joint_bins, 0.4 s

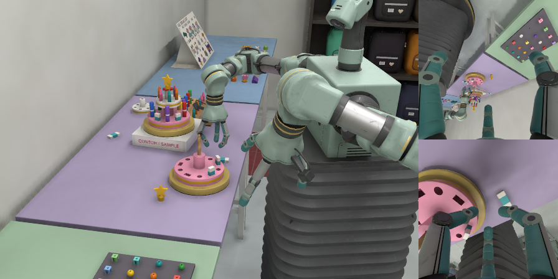R joints 72 65 -76 130 -134 113 12, 364 -300 98, -1 1 -100, -97 -24 1, 40, tips 0 -28 147, 25 14 147, -24 14 147. L joints 21 102 6 117 -85 107 51, 323 379 342, 17 -39 -90, 61 76 -22, 142, tips 0 82 147, 71 -41 147, -71 -41 147. Torso joints 330. Base. Camera 508 1228 831, -7 -90 -43, -100 8 1

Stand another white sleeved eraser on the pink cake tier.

99 137 133 117 120 106 182 72 128 128 128 128 128 128 128 128 128 127 128 128 128 128 128 128 255 128 128 128 128 128 128 128 128 128 128 128 128 128
